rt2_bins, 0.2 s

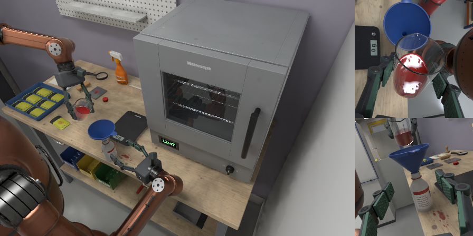R 408 -240 148, 18 98 0, 98 -18 0, 86. L 434 -30 264, -24 -30 -92, -95 26 16, 66. Camera -12 -759 933, 62 36 -70, 48 -88 -3

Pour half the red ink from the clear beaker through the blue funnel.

0 128 128 128 128 128 128 97 128 128 128 128 128 128 151
